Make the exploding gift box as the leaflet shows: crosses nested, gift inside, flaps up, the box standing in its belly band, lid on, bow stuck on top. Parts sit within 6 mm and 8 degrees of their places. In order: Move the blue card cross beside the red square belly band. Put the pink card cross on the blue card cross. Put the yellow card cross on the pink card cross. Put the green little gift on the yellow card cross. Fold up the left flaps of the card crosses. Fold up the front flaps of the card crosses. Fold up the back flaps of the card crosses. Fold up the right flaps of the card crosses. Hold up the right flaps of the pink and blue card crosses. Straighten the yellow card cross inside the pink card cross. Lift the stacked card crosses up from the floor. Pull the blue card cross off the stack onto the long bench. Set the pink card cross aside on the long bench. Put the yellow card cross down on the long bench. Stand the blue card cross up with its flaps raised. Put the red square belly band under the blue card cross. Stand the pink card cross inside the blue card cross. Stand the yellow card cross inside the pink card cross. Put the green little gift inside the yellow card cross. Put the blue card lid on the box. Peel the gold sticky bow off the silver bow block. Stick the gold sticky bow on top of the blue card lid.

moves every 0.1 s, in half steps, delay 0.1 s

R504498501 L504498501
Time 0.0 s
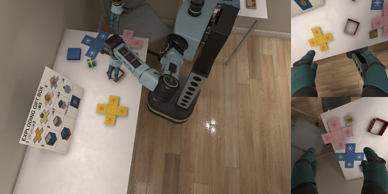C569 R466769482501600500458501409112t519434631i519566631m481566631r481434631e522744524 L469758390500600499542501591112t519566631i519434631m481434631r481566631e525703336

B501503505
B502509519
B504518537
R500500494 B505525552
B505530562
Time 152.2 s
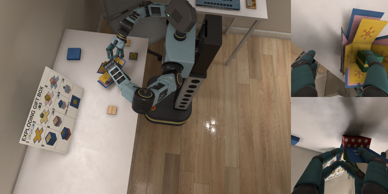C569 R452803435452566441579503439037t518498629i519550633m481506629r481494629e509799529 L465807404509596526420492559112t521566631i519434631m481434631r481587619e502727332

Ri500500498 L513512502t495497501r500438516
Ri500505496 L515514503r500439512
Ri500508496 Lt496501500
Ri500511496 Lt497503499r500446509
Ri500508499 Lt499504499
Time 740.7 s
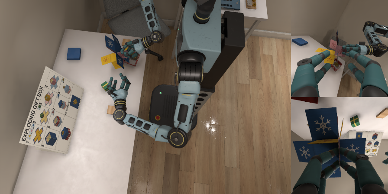C569 R474776426415552487510492401000t518494629i519505630m481507630r481496630e505714499 L468767379489508599585449514044t518530631i519470631m481470631r481530631e542742297

hold
hold
hold
hold
hold
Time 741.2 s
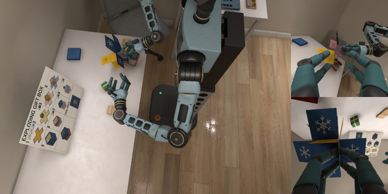C569 R474776426415552487510492401000t518494629i519505630m481507630r481496630e505714499 L468767379489508599585449514044t518530631i519470631m481470631r481530631e542742297

hold
hold
hold
hold
hold
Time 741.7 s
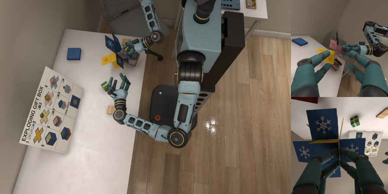C569 R474776426415552487510492401000t518494629i519505630m481507630r481496630e505714499 L468767379489508599585449514044t518530631i519470631m481470631r481530631e542742297

hold
hold
hold
hold
hold
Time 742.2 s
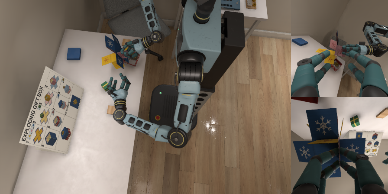C569 R474776426415552487510492401000t518494629i519505630m481507630r481496630e505714499 L468767379489508599585449514044t518530631i519470631m481470631r481530631e542742297

hold
hold
hold
hold
hold
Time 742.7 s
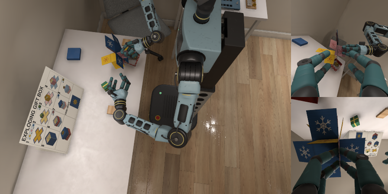C569 R474776426415552487510492401000t518494629i519505630m481507630r481496630e505714499 L468767379489508599585449514044t518530631i519470631m481470631r481530631e542742297

hold
hold
hold
hold
R500498502502496500500 L503498506499500506500t500495500i500504500m500505500r500495500
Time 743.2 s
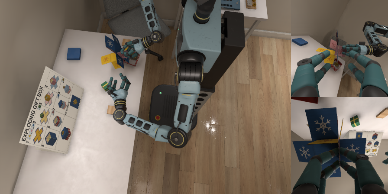C569 R474776426415552487510492401000t518494629i519505630m481507630r481496630e505714499 L468767379489508599585449514044t518530631i519470631m481470631r481530631e542742297

R499498504504490499500 L503498508496502513500
R495496507506484497500 L504498514493504521500t500495500i500504500m500505500r500495500
R493496509507478495500t501519489m500472481 L504498518490506528500t500495500i500504500m500505500r500495500
R491494509509474495500 L505498520488506532500t500495500i500504500m500505500r500495500
R491496509511472494500e517466536 L505498520486506534500i500504500
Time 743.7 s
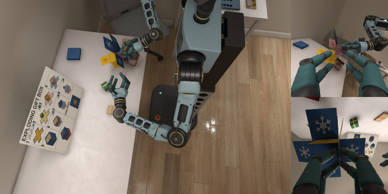C569 R473776427418554482519496402000t518494629i519505630m481507630r481496630e506711502 L469767381490511599591460514032t518523631i519475631m481476631r481524631e542743297

R489494510511472494500e524476539 L505498522487506536500t500497499i500504499m500504499r500495499
R489494510509474495500 L505498522487506536500t500493498i500511498m500511497r500488497
R489494510510474497500e525482539 L505498522487506536500t500501500i500501500m500501500r500499500
R489494510510474497500e527486537 L505496520486506534500t500502501i500499501m500498501r500503501
R489494510512472496500 L505496520486506534500
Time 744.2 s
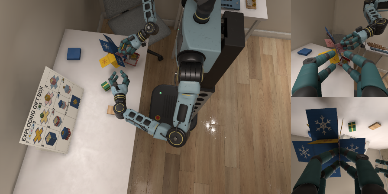C569 R471775428424558471538502407000t518494629i519505630m481507630r481496630e510705509 L469767385490518598598485512021t518519630i519482630m481483630r481517630e541743298

R489494508511472494500e524482531 L507496519486506534500
R491496507511472494500e522484527 L507500521487506536500r500501500
R491496507509472495500 L505500522489506536500
R489496508509472495500 L505500522489506536500
R489494508509472495500e512472511 L505498520488506534500
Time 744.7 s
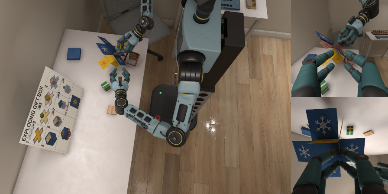C569 R468775429433563461555507417000t519494629i519505630m481507630r481496630e515702515 L470767389489524596599511508025t518521631i519479631m481479631r481521631e541743298

R489494508509474495500 L505498520486506534500
R491494507510474497500e507470505 L505498520486506534500
R491496507512474496500e504472501 L507498521487506536500
R489494508511472494500e502468498 L507498519487506536500
R489492508511472494500 L507498519489506536500
